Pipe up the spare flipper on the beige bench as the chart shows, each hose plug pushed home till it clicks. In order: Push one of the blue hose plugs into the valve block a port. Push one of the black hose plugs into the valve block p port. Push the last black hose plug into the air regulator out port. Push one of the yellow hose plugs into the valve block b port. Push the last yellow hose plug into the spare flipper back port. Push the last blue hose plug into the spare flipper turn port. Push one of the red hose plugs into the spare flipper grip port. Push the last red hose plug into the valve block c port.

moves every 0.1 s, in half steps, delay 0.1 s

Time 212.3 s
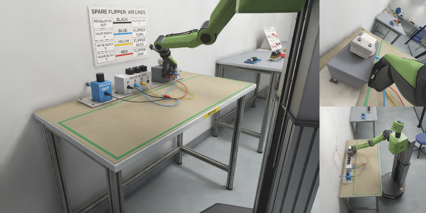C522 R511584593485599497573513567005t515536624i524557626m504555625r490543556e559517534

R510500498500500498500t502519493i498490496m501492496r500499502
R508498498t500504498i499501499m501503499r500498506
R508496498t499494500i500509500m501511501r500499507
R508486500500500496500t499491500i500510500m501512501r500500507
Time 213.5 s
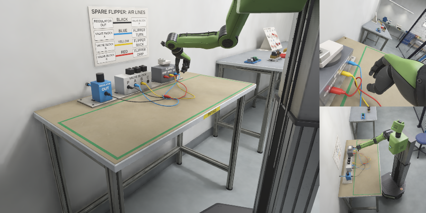C522 R534576587491598518580496560024t515528624i524566625m507566625r490540566e586522534

R557514479510510502500
R532508489504506500500
hold
hold
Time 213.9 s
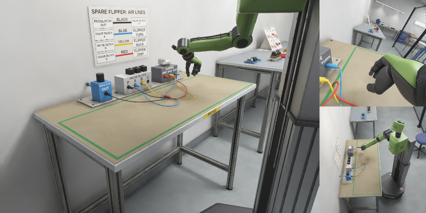C522 R547579582492596526584492554024t515528624i524566625m507566625r490540566e599522533

hold
B500500501
B499500508
B497500521
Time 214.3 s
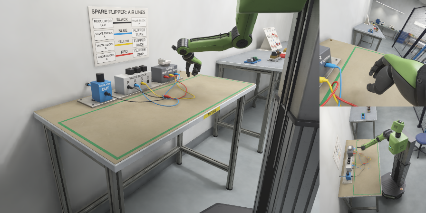C522 R547579582492596526584492554024t515528624i524566625m507566625r490540566e598522533

B494500538
R498498498 B493500552
B491499563
B490499570
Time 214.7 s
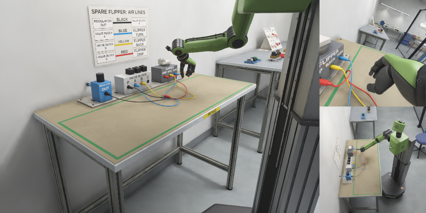C522 R538579578490596525579492560024t515528624i524566625m507566625r490540566e591522533

B489499574
R500500500 B489499573
B490499570
B491499563
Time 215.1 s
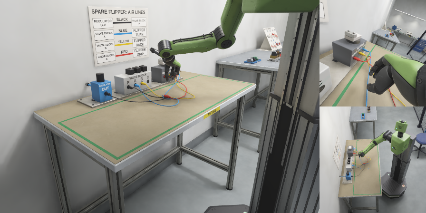C522 R511579561485596522563492577024t515528624i524566625m507566625r490540566e575522529

B492500552
R502500500 B494500538
B496500522
hold
